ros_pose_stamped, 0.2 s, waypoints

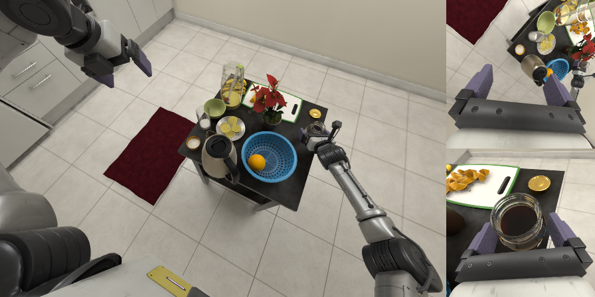R 734 -164 43, 80 38 -45, 43 -90 0, 94. L 402 386 407, 29 -4 -95, 56 -80 21, 94. Camera 214 28 687, 37 19 -91, 46 -89 0
right_pose: {position: {x: 0.7341, y: -0.1635, z: 0.0433}, orientation: {x: -0.832, y: -0.187, z: -0.509, w: 0.116}}
right_gripper: {position: 0.0940}
left_pose: {position: {x: 0.4017, y: 0.3856, z: 0.4068}, orientation: {x: 0.939, y: 0.310, z: 0.135, w: 0.067}}
left_gripper: {position: 0.0940}

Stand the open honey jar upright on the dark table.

right_gripper: {position: 0.0540}
left_pose: {position: {x: 0.4016, y: 0.3857, z: 0.4068}, orientation: {x: 0.939, y: 0.309, z: 0.135, w: 0.067}}
